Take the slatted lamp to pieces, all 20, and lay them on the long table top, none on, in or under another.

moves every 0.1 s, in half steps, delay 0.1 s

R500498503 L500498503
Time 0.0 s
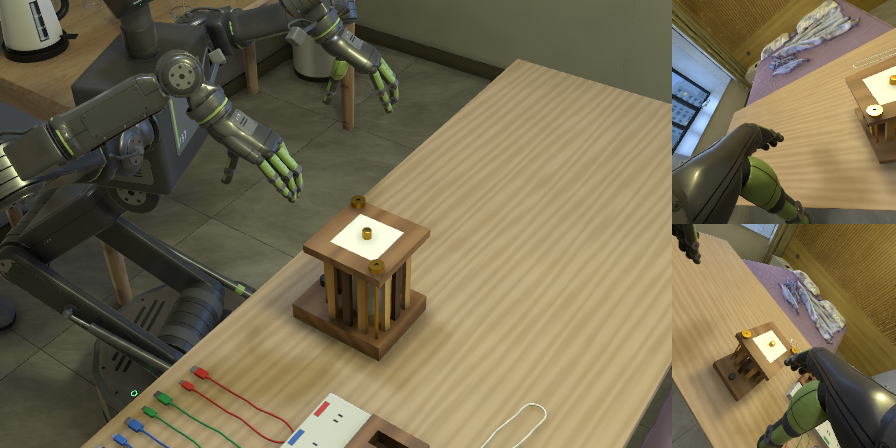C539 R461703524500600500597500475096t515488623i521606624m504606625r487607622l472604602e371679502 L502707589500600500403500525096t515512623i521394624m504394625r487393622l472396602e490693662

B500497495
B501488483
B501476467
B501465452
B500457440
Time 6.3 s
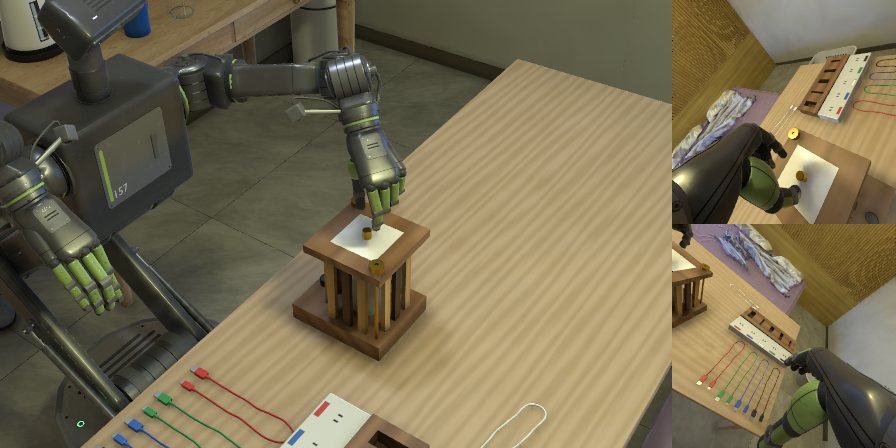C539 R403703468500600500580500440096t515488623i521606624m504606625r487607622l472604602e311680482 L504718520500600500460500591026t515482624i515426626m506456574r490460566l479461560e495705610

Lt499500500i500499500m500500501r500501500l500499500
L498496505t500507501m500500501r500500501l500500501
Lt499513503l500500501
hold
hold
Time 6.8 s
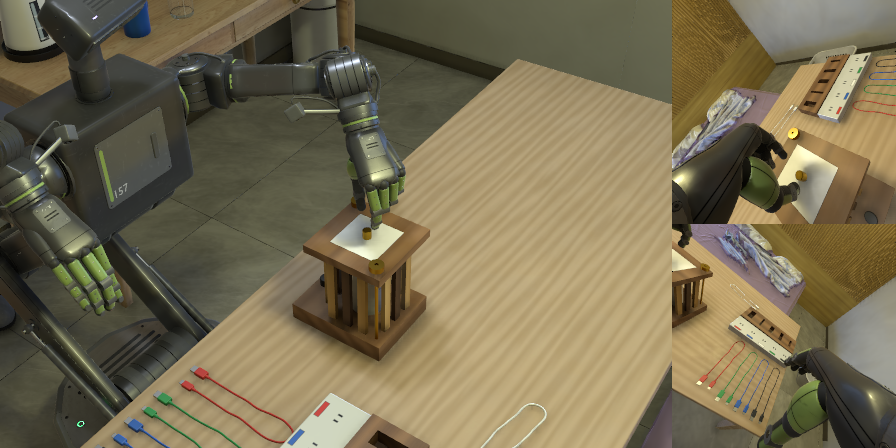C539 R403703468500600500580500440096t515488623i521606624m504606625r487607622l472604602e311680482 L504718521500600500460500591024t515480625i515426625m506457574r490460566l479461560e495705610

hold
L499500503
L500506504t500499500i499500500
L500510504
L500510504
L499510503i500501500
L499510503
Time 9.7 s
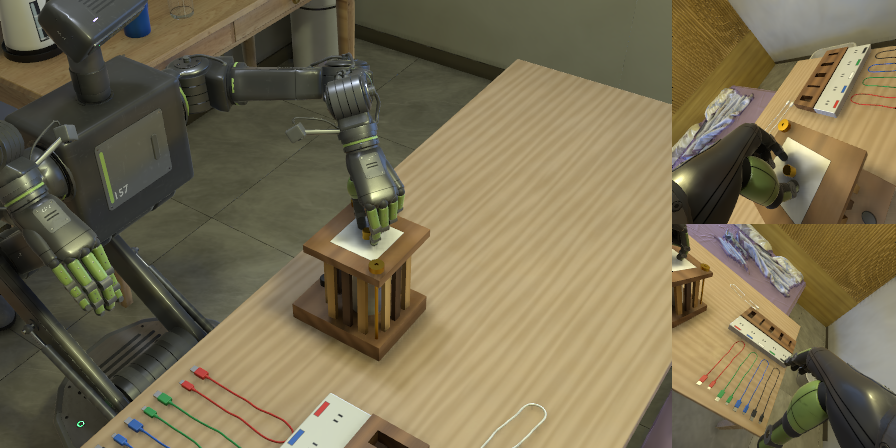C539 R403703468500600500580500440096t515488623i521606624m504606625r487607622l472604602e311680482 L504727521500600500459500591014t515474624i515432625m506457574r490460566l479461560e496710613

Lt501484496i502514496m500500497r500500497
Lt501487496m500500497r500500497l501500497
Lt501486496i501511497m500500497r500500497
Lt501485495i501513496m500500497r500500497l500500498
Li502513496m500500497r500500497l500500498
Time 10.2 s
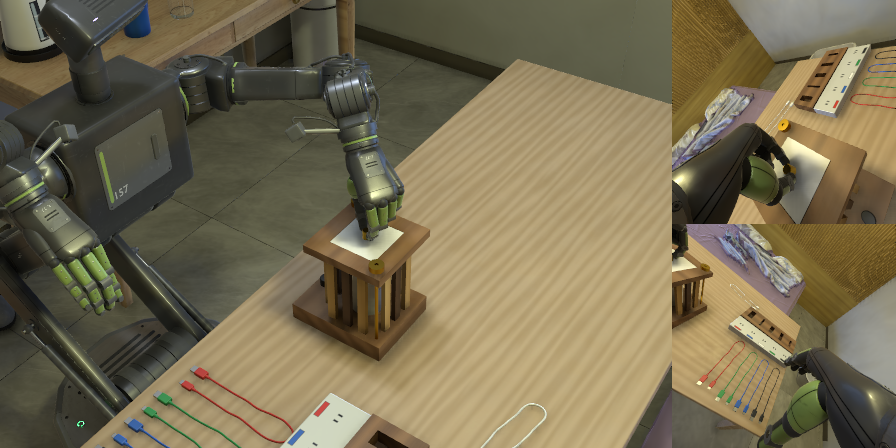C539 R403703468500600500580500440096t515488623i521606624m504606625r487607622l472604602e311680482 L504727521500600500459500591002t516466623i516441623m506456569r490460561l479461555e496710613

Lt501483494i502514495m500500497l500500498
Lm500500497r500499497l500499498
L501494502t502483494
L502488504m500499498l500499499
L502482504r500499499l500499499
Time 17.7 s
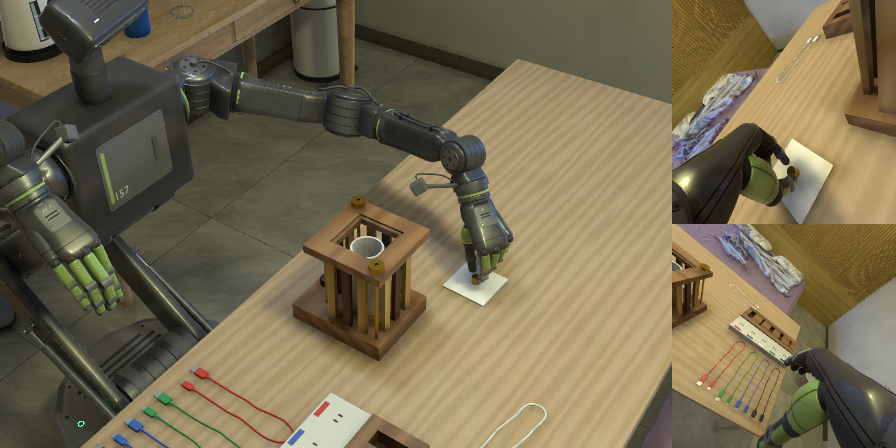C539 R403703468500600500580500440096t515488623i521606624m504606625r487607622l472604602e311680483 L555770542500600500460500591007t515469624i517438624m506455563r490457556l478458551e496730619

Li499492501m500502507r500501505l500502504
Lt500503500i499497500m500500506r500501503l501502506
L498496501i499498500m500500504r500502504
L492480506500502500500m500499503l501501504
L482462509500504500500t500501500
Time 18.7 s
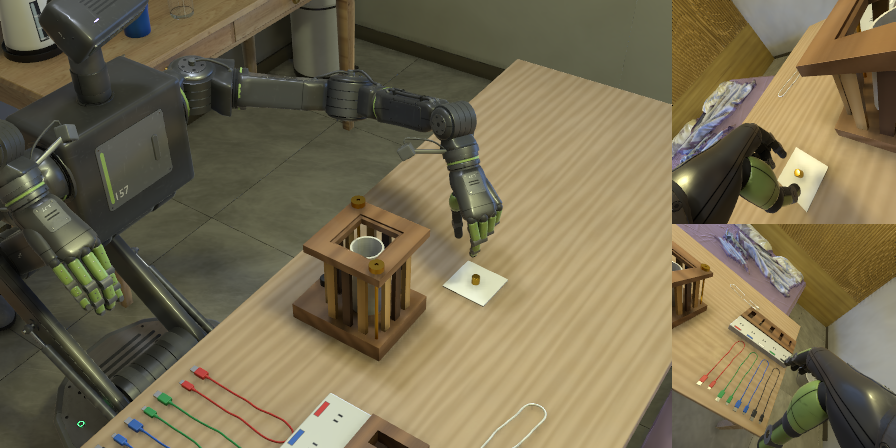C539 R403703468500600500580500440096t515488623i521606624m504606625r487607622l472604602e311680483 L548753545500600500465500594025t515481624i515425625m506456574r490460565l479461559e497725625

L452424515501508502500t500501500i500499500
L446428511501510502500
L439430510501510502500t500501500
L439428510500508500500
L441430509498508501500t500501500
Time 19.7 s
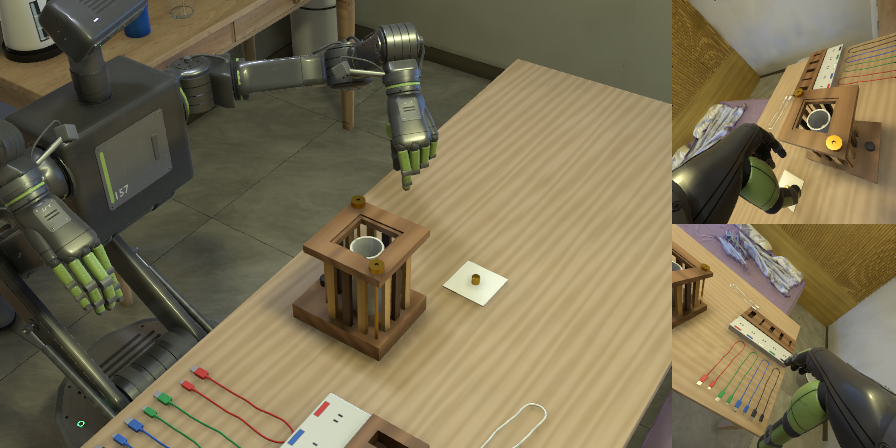C539 R403703468500600500580500440096t515488623i521606624m504606625r487607622l472604602e311680483 L517718548500600499480501598027t515483624i515424625m506456574r490460566l479461559e497712632

L422502474501506502500
L445514482500504500500
L468518490
L488512498
L496504502
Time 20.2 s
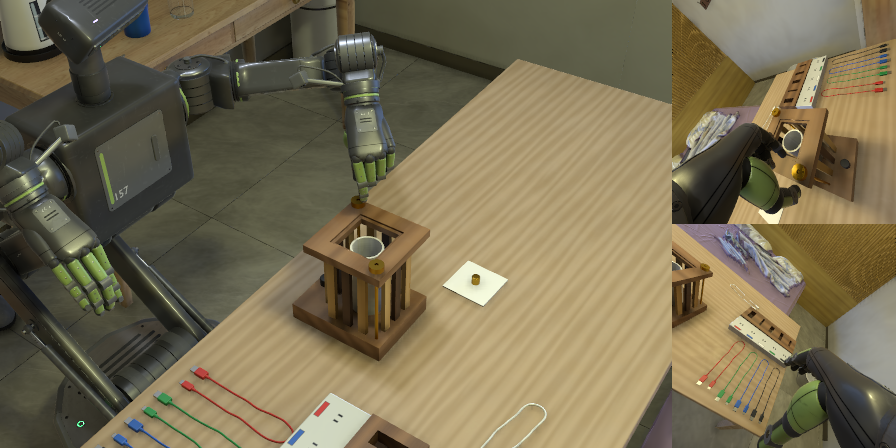C539 R403703468500600500580500440096t515488623i521606624m504606625r487607622l472604602e311680483 L501720542500600500484500599027t515483624i515424625m506456574r490460566l479461559e497712630

hold
hold
L501502502t500499500
L499508503
L499512503t500494499i500506499
L499514503t500497500i500503500
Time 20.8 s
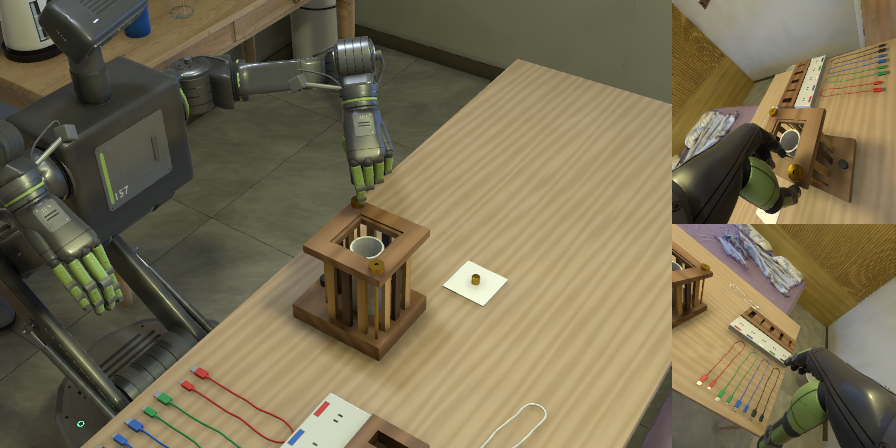C539 R403703468500600500580500440096t515488623i521606624m504606625r487607622l472604602e311680483 L500722542500600500484500599027t515482624i515424625m506456574r490460566l479461559e497713630

L501516502t500494500i500505500
L501518502t500502501i500498501
L500514500t500495499i500506499
L500508500t500501500i500499500
L498504501t500501500
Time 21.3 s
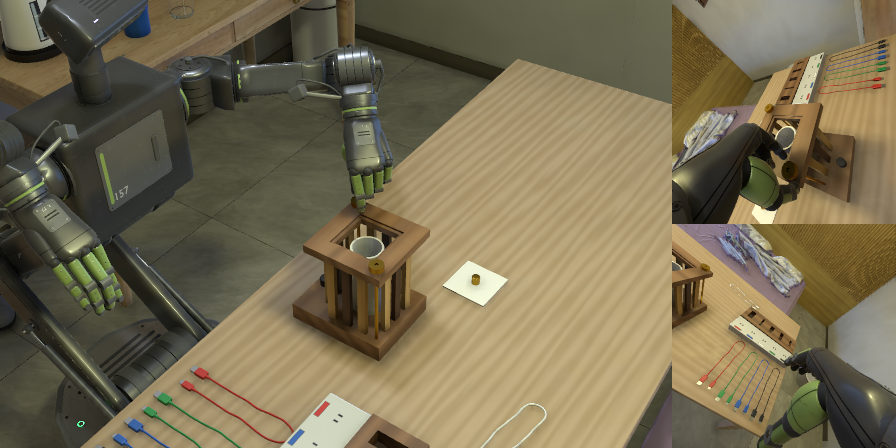C539 R403703468500600500580500440096t515488623i521606624m504606625r487607622l472604602e311680483 L500726542500600500484500599020t515478624i515428625m506456574r490460566l479461559e497716631

L499500503
Li500499500
hold
Lt500495500i500504500
hold
Lt500495500i500504500
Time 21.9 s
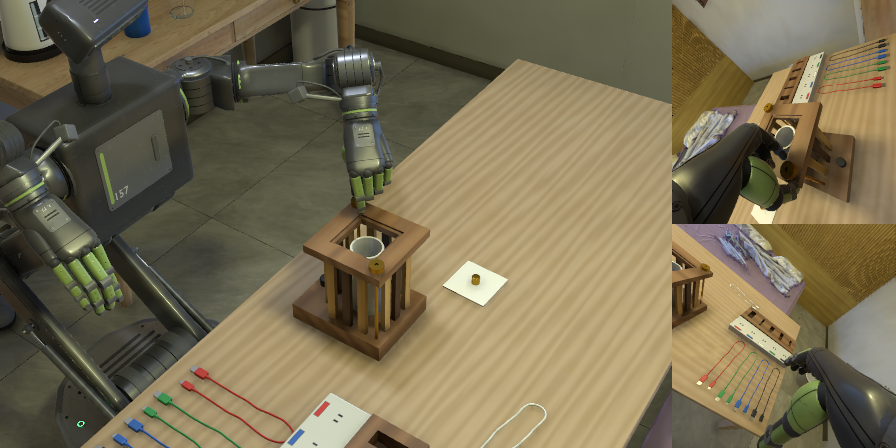C539 R403703468500600500580500440096t515488623i521606624m504606625r487607622l472604602e311680483 L500727542500600500484500599018t515476624i515429625m507456574r490460566l479461559e497716631

Lt500496500i500504500
Lt500496500i500504500
Lt500501500i500504500
Lt500501500i500502500
Lt500496499i500504499
Lt501490498i501508498m500500497r500500497l500499498
Ll501500497
Lt501491498i501508498m500500497r500500497l501500497
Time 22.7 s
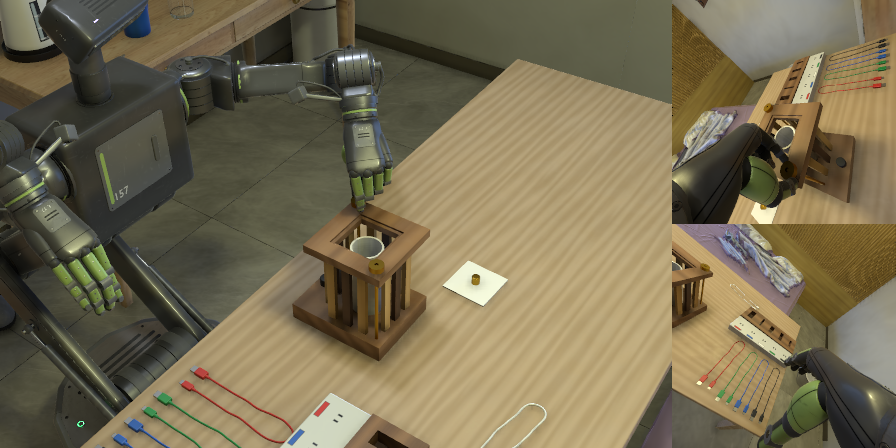C539 R403703468500600500580500440096t515488623i521606624m504606625r487607622l472604602e311680483 L500727542500600500484500599012t515472624i515435625m507456573r490460565l479461559e497716631

Lm500500497r500500497l501499497
Lm500500497l500500497
Lm500500497r500500497l500500498
Lm500500497r500499497l500500498
hold
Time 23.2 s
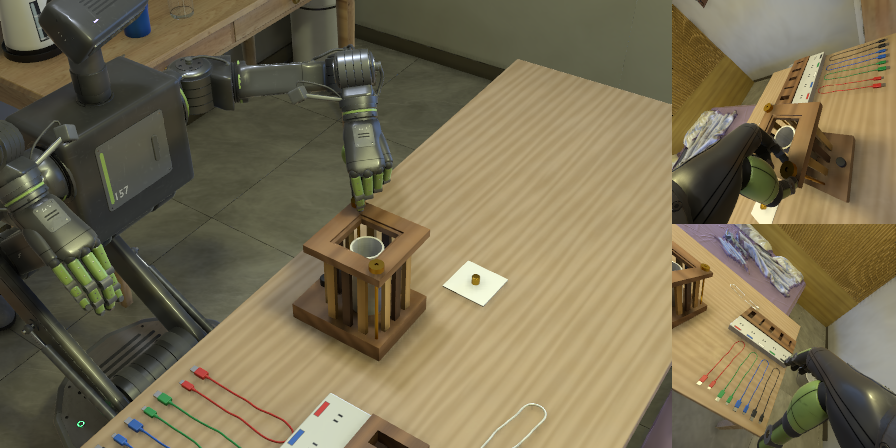C539 R403703468500600500580500440096t515488623i521606624m504606625r487607622l472604602e311680483 L500727542500600500484500599011t515471624i515435625m507456568r490460560l479461554e497716632

Lm500500497r500499498l500499498
hold
hold
Lm500499498r500499499l500499499
hold
hold
Lr500499499l500499499
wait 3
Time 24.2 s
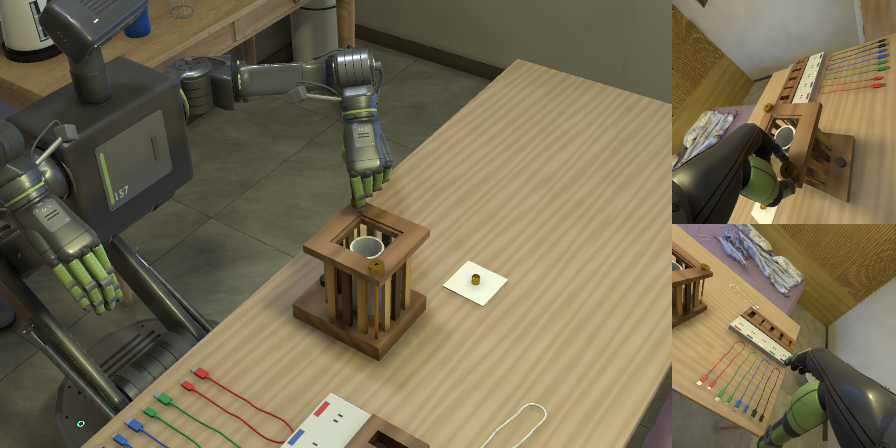C539 R403703468500600500580500440096t515488623i521606624m504606625r487607622l472604602e311680483 L500727542500600500484500599011t515471624i515435625m507455563r490457556l478458550e497716632

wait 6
L500498500500494500500
L500498500500482500500
L499498503500472500500
L499498503500468500500
L501498502500468500500
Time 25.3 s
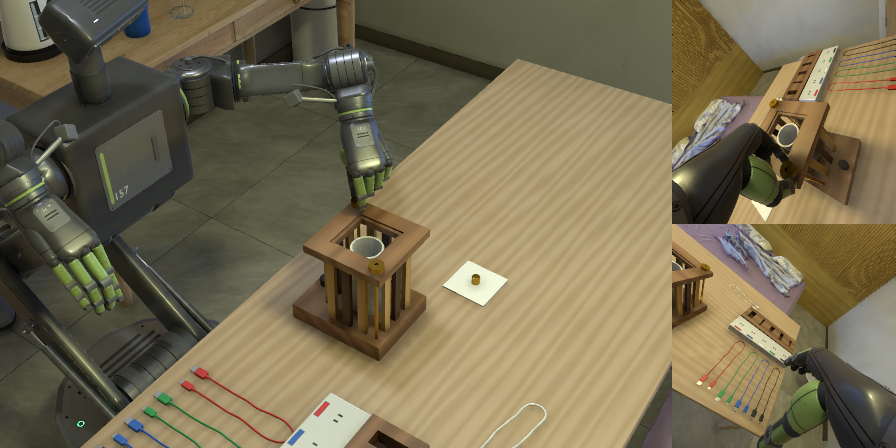C539 R403703468500600500580500440096t515488623i521606624m504606625r487607622l472604602e311680483 L500727542500600500469500595011t514471624i515435625m507455563r490457556l478458550e497715632

L501498502500470500500
L501498502500470500500
L498498501500470500500t503491498
L498498501500468500500
L501498502500468500500
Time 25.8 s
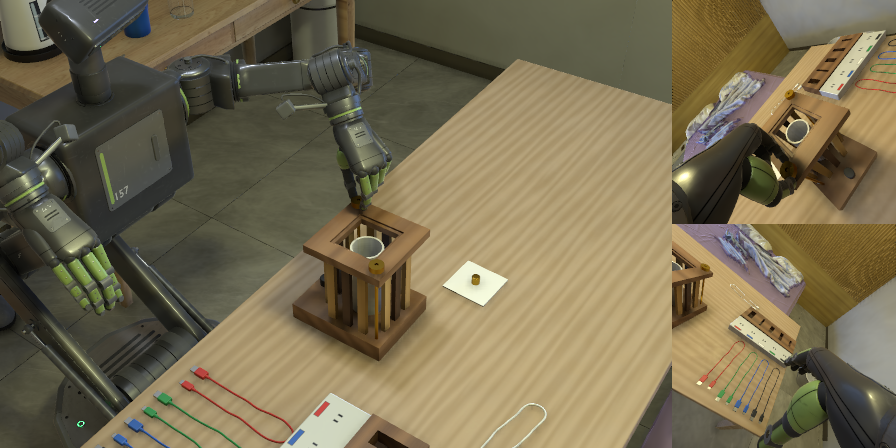C539 R403703468500600500580500440096t515488623i521606624m504606625r487607622l472604602e311680483 L500727542499600500444500583010t513471624i516436625m507455563r490457556l478458550e497713630

L501498502500470500500
L499498503500470500500
L499498503502468499500t506491498
L501498502502468499500
L501498502500468500500
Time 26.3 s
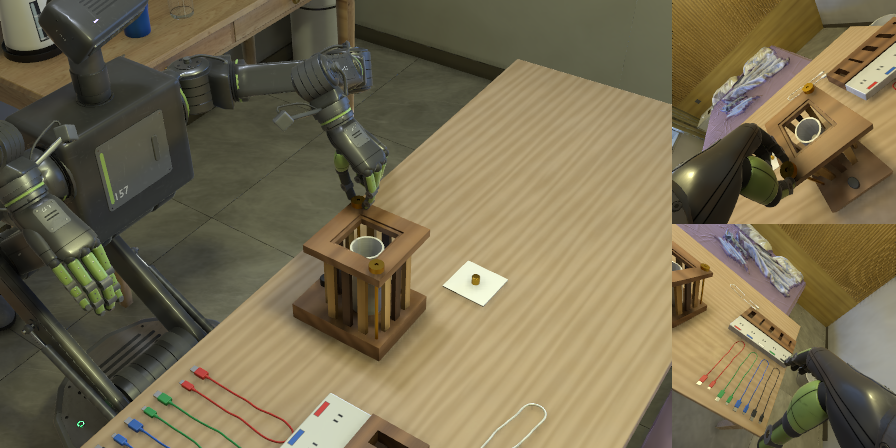C539 R403703468500600500580500440096t515488623i521606624m504606625r487607622l472604602e311680483 L500727542499600500422500563010t512471624i516436625m507455563r490457556l478458550e497711626

L499498503500468500500
L498498501500470500500t508491498
L497498499500470500500
L497498499500476500500
hold
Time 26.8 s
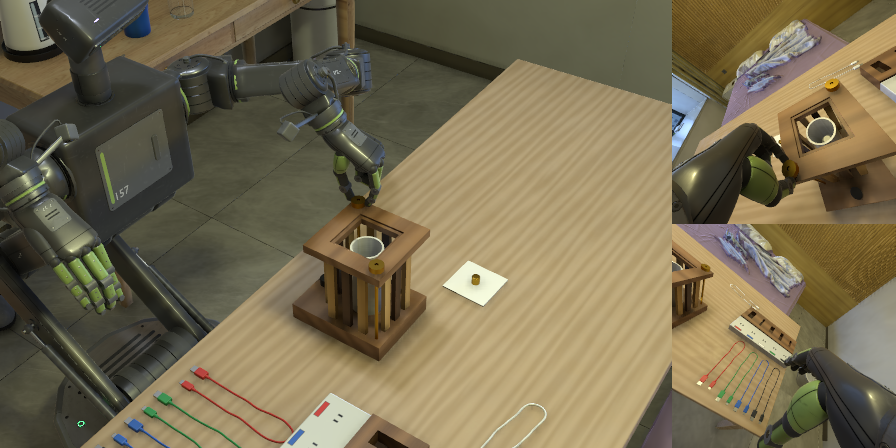C539 R403703469500600500580500440096t515488623i521606624m504606625r487607622l472604602e311680483 L501727543499600500408500538009t512470624i516436625m507455563r490457556l478458550e497709621

hold
hold
L497498497500492500500
L498498501500476500500
L498498501500466500500
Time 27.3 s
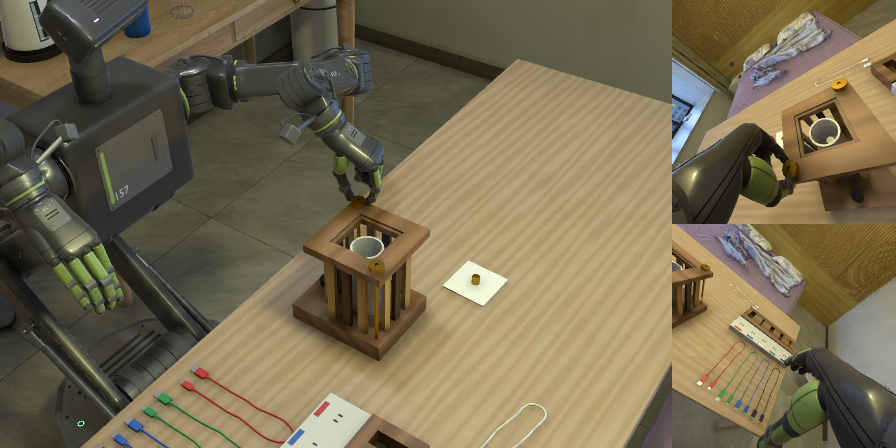C539 R403703469500600500580500440096t515488623i521606624m504606625r487607622l472604602e311680483 L501727543500600500405500531009t512470624i516436625m507455563r490457556l478458550e497709619

L497498499500462500500
L497498499500462500500
L498498501500462500500
L498498501500458500500
L500498500500456500500i500505499
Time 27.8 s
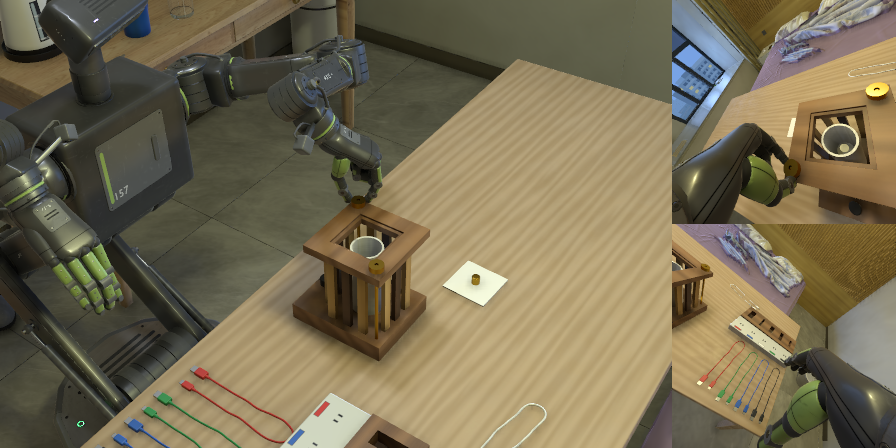C539 R403703469500600500580500440096t515488623i521606624m504606625r487607622l472604602e311680483 L500727544500600500400500496009t514470624i516437625m507455563r490457556l478458550e495701614

L500498500500456500500
L500498500500456500500
L501498497501456502500
L500498500499450503500
L501498502498444501500
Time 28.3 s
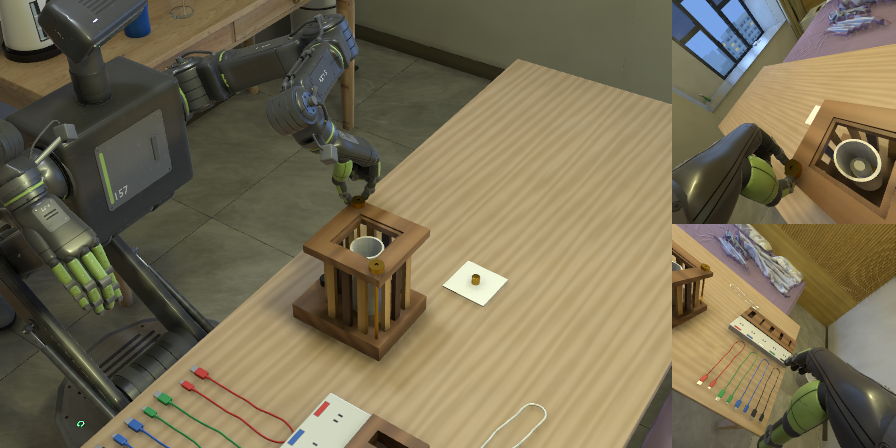C539 R402703468500600500580500440096t515488623i521606624m504606625r487607622l472604602e311680483 L500727544500600501410500456007t513469624i515438625m507455563r490457556l478458550e489686609

L500498500500442500500
L502496499500444500500
L500496500500444500500
L500498500498442501500t502495499i501504499
L500498500498444501500
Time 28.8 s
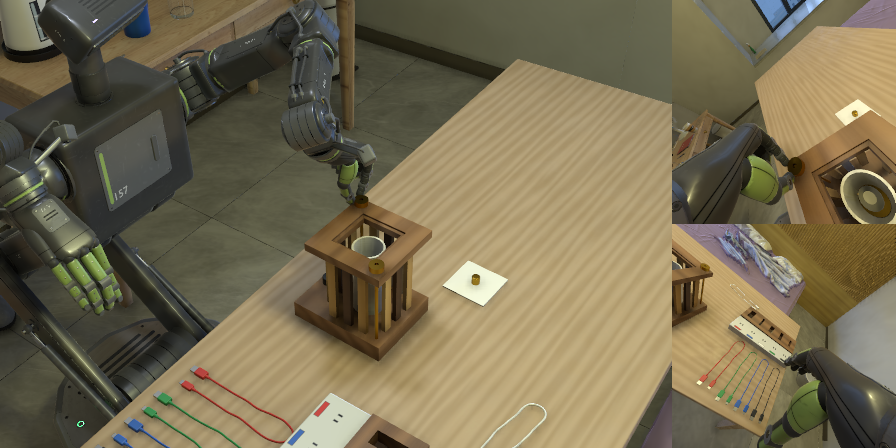C539 R402703468500600500580500440096t515488623i521606624m504606625r487607622l472604602e311680483 L499727545500600501445501417001t514464623i516441624m507455563r490457556l478458550e480676599

L501496502498464501500i500504499
Li500503499
L503498503t503496500
L503498503500500500500
L503498501i500502500
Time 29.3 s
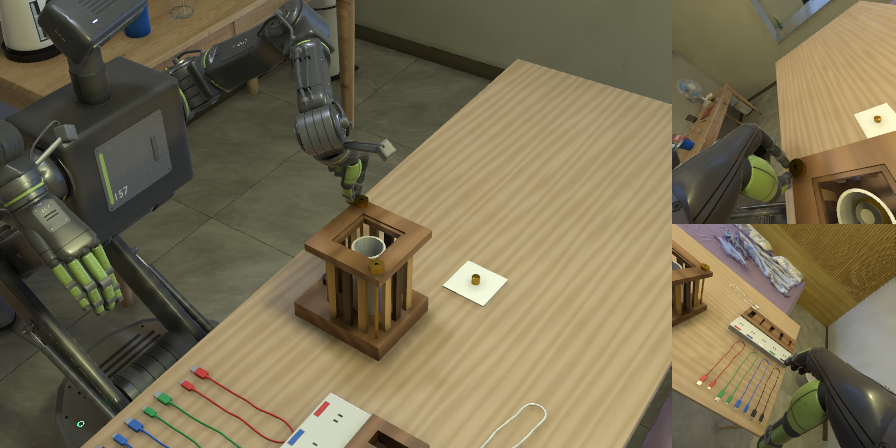C539 R403703468500600500580500440096t515488623i521606624m504606625r487607622l472604602e311680483 L499726545500600500464500407000t512463623i516444623m507455563r490457556l478458550e476673595

hold
L501498502500500500500t504495499i501503500
hold
Lt503494498i500503499
L503498501i500504499e493492499
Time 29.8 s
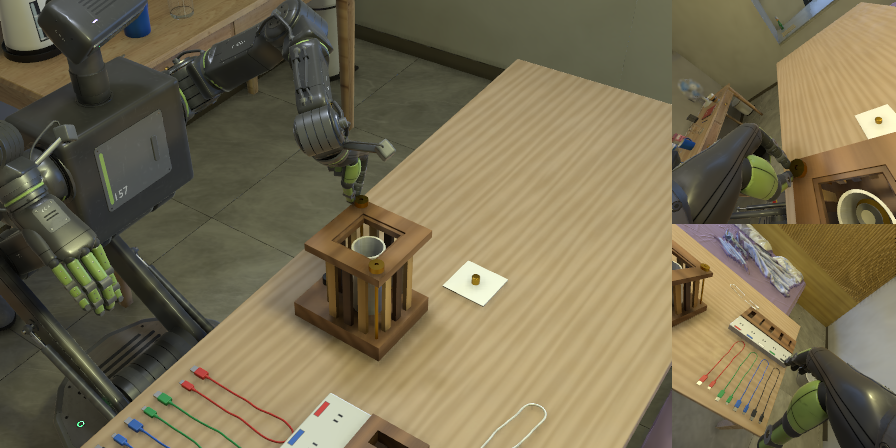C539 R403703468500600500580500440096t515488623i521606624m504606625r487607622l472604602e311680483 L498726545501600501464501407000t512462623i517445624m507455563r490457556l478458550e475672594

L503496501t503495499
hold
hold
L501498502t503496499
hold
L503496501
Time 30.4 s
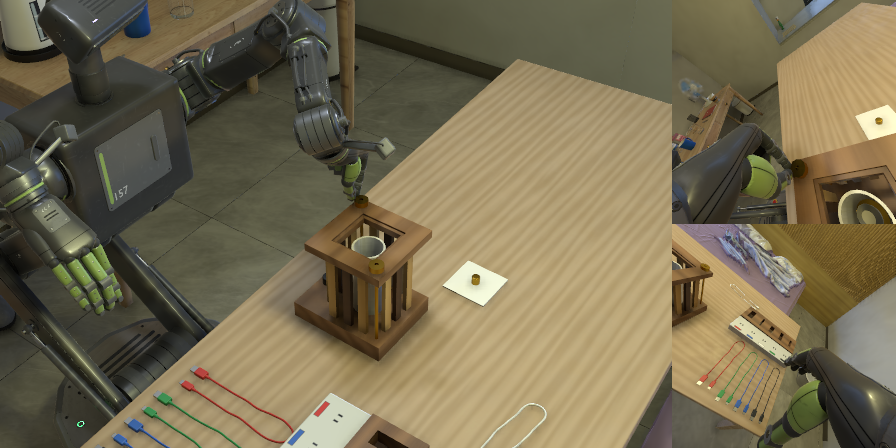C539 R403703468500600500580500440096t515488623i521606624m504606625r487607622l472604602e311680483 L498726545501600501464501407000t513459623i517447624m507455563r490457556l478458550e474671594

Lt502499500i500501500l500500501
L501498502t502501501i500499501m500500502r500500502l501501502
L501498502m500501503r500501503l501501503
Lm500501504
Lt502499500i500502499r500501502l500501502
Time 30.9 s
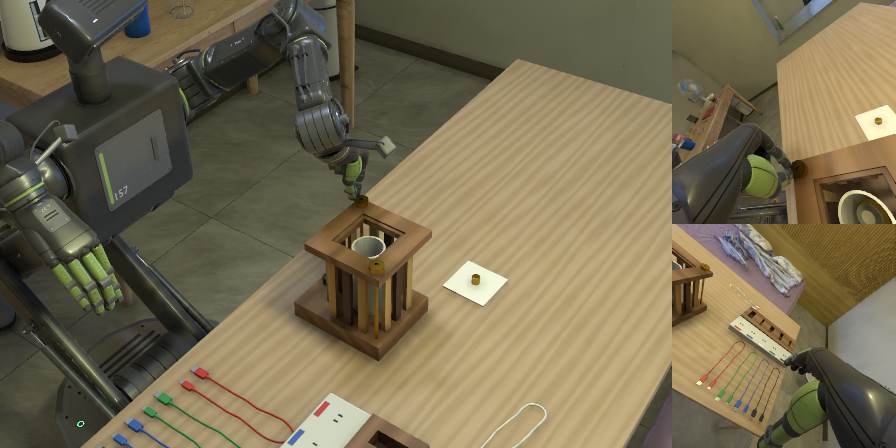C539 R403703468500600500580500440096t515488623i521606624m504606625r487607622l472604602e311680483 L499725545500600500464500407000t513459623i517445625m507456565r490458558l479459553e474671594

Lt502498500i500503499
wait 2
Lt502498499r499499499l501500500
hold
Li500503499
Lt502499500i500501500
Lr500500501
hold
L501498502t502499500m500500501r500501501
L501496502t502504501i500497500m500500502r500501502l500500502
L501492502500502500500t501508501i499494500r500500502e491490499
L501488502500508500500t501522501i499480501m499500502r500499504
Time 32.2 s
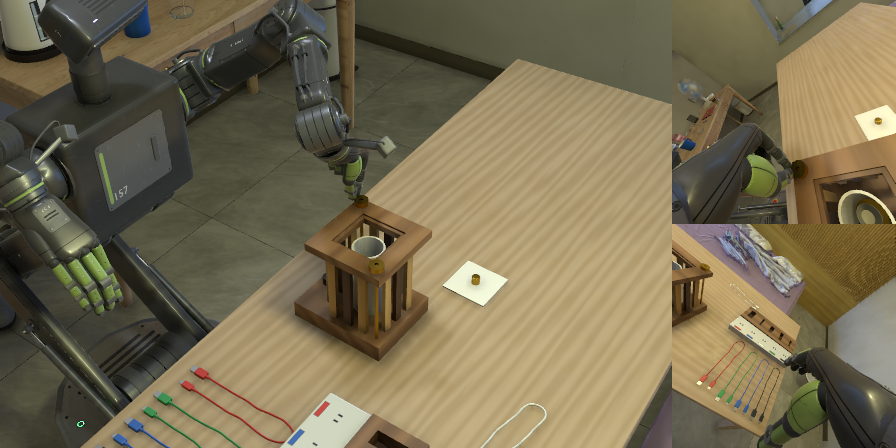C539 R403703468500600500580500440096t515488623i521606624m504606625r487607622l472604602e311680483 L499725545500600500464500407000t514459623i516446625m507456568r490459561l479460555e474671594

L501488502498516501500t501521501i499481501m499500502l500500502
L503492501498524501500m500500502r500500502
L504496500500530500500t500505500m500500502r500501501l500500502
L506498498500532500500m500500504r500501501
L507498495500534500500
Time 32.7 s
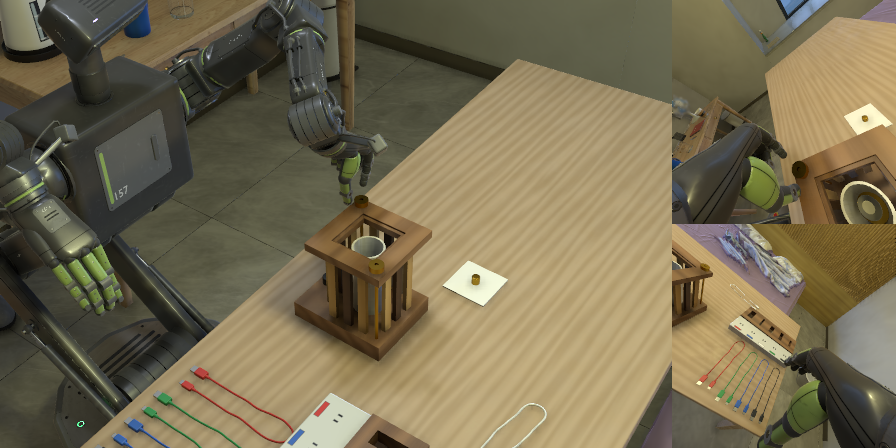C539 R403703468500600500580500440096t515488623i521606624m504606625r487607622l472604602e311680483 L499723544500600500449500414026t515482625i515425626m506456571r490458565l478460558e473668597

L507498495500534500500r500501501l500501501
L506498498500532500500
L506498498500532500500
L506498498500528500500e499492520
L503498501500516500500
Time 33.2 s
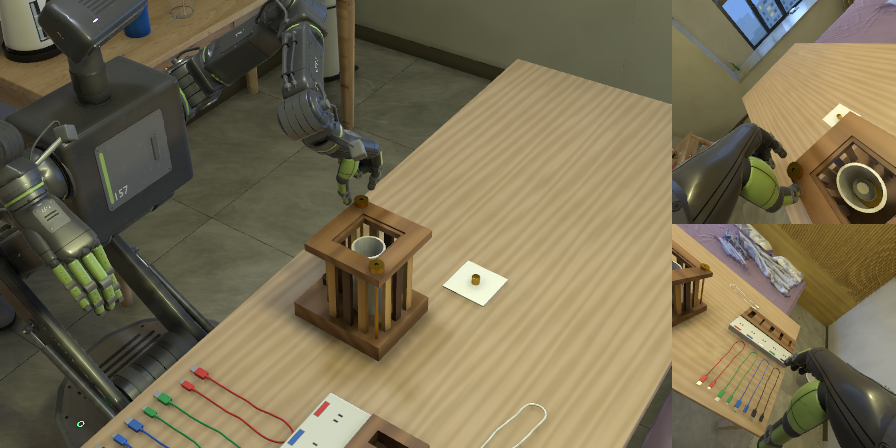C539 R403703468500600500580500440096t515488623i521606624m504606625r487607622l472604602e311680483 L501723543500600501425500434026t515482625i515425626m506456574r490460566l478461559e475667602

L501498502l501500500
L501498502
hold
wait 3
L502498504
hold
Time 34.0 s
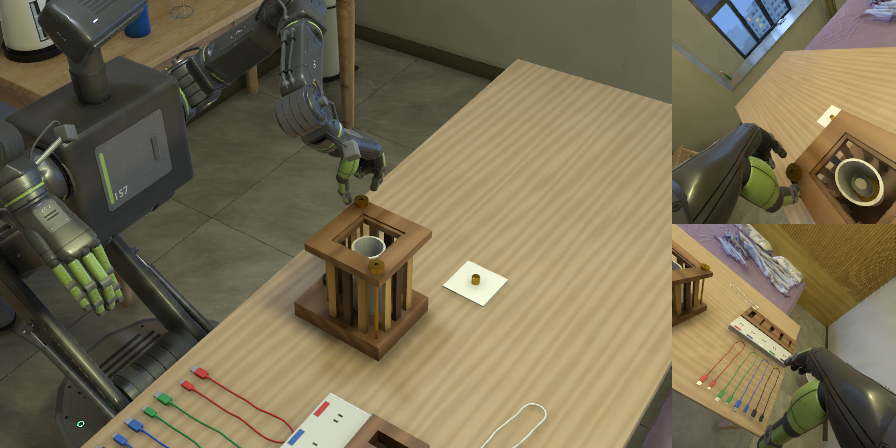C539 R403703468500600500580500440096t515488623i521606624m504606625r487607622l472604602e311680483 L502723543500600501420500440026t515482625i515425626m506456574r490460566l479461559e474667603

hold
L501500502498508501500
L501500502498540501500
L500498504500574500500
L500496504499590498500e520500580
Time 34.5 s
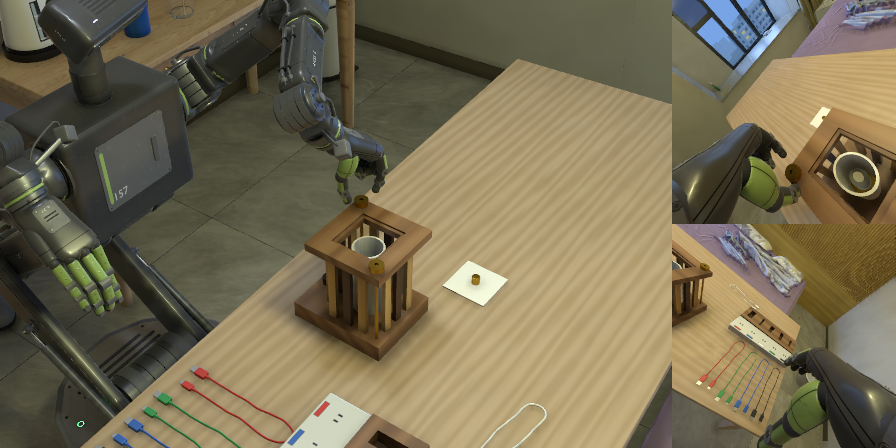C539 R403703468500600500580500440096t515488623i521606624m504606625r487607622l472604602e311680483 L502723542499600500410500457026t515482625i515425626m506456574r490460566l479461559e476666606

L499498503498592501500
L499498503498592501500
L501498502500592500500e530532583
L501498502500592500500
L501500502498594501500
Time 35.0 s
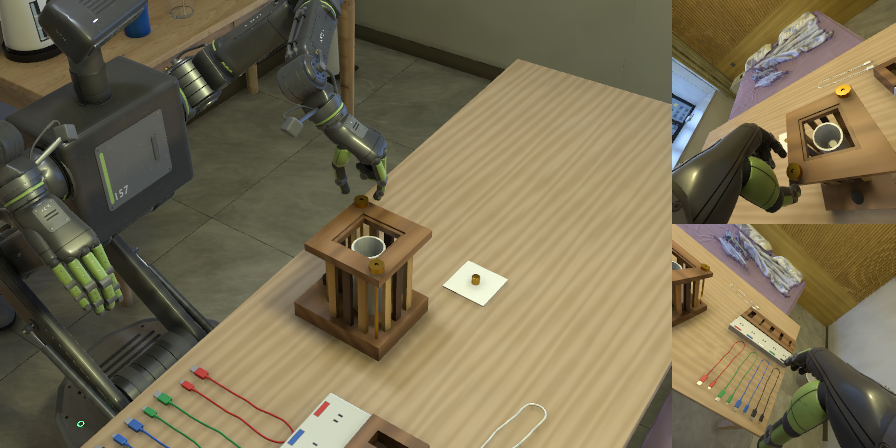C539 R403703468500600500580500440096t515488623i521606624m504606625r487607622l472604602e311680483 L502723543500600501409500541026t515482625i515425626m506456574r490460566l479461559e483671628

L502502504498594501500e524554557
L502500504498592501500
L501498502500592500500
L501498502500592500500
L500500500501594502500e522544485
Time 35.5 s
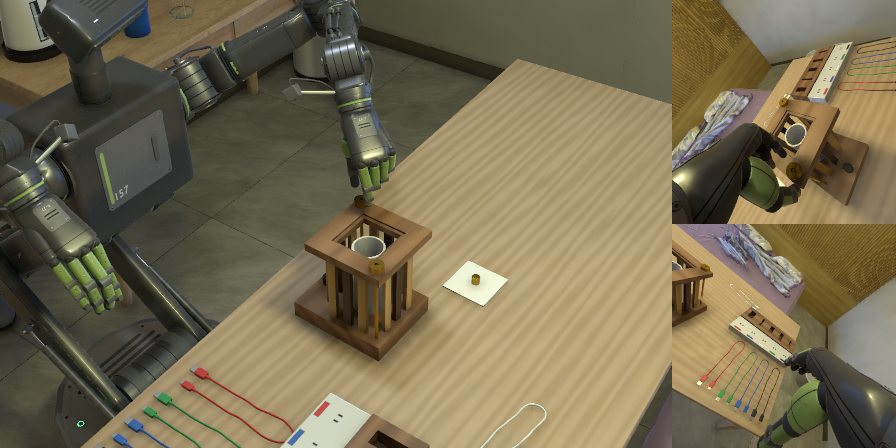C539 R403703468500600500580500440096t515488623i521606624m504606625r487607622l472604602e311680483 L502723543501600501472500596026t515482625i515425626m506456574r490460566l479461559e489685641

L503500501501594502500
L500500500498594501500
L498500501498594501500e513526436
L500500500500594500500
L500498500500588500500
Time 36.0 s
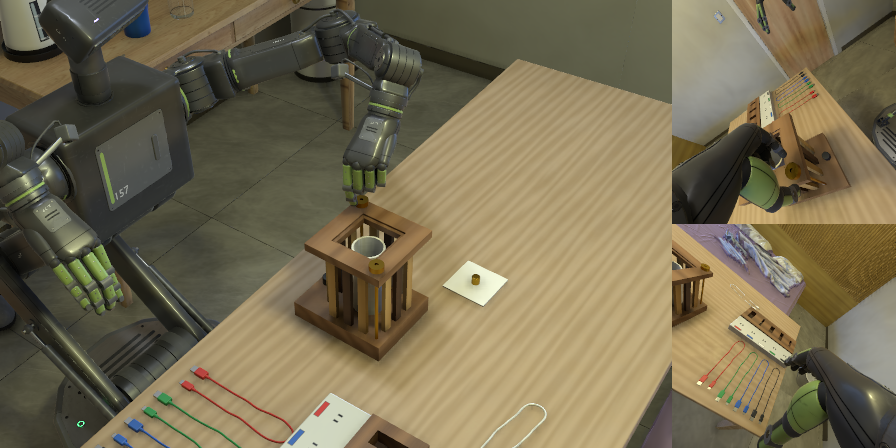C539 R403703468500600500580500440096t515488623i521606624m504606625r487607622l472604602e311680483 L502723543500600500556500583026t515482625i515425626m506456574r490460566l479461559e494695631

L498500501500554500500
hold
L500498504501504497500
hold
L499498503500500500500
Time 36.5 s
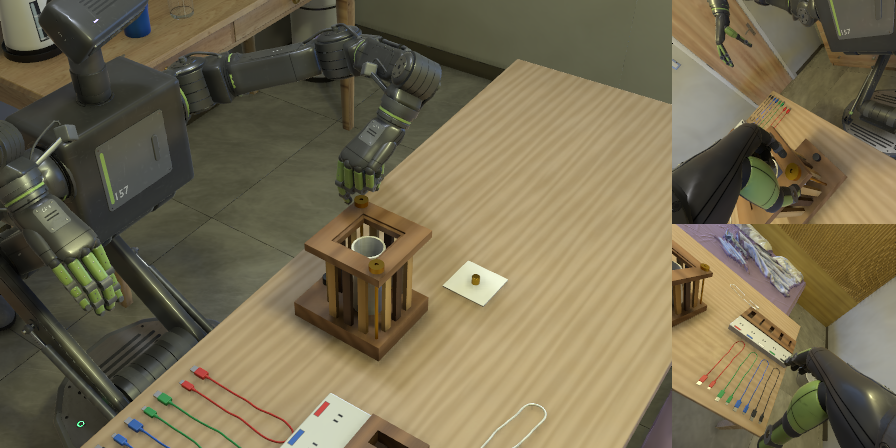C539 R403703468500600500580500440096t515488623i521606624m504606625r487607622l472604602e311680483 L502723543500600500580500560026t515482625i515425626m506456574r490460566l479461559e494697619

Lt500498500i500502500
L500506500t500493499i500506499m500500499r500500499
L500516500t500497500i500504500m500501500r501500500
L499518503t500494499i500505499m500500499r500500499e500502506
L499514503t500501500i499500500m500500501r500500501
L499506503
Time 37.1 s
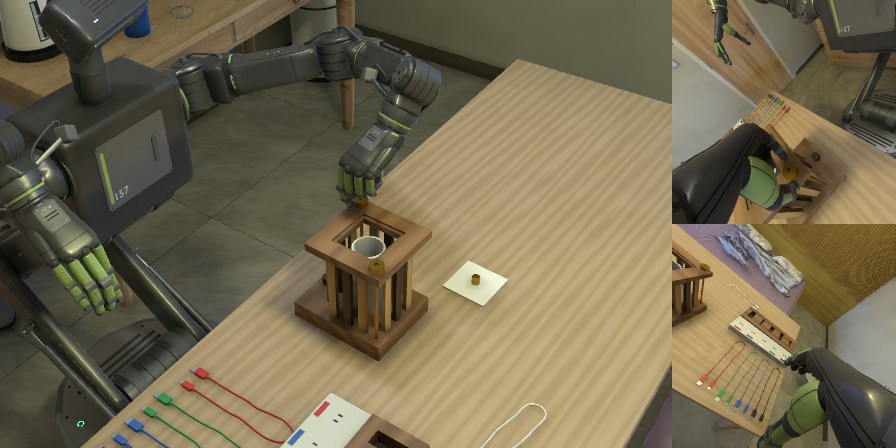C539 R403703468500600500580500440096t515488623i521606624m504606625r487607622l472604602e311680483 L502726542500600500580500560019t515477624i515429625m506457574r490460566l479461559e495698619

hold
hold
Lt500496500i500505500
hold
Lt500496500i500505500
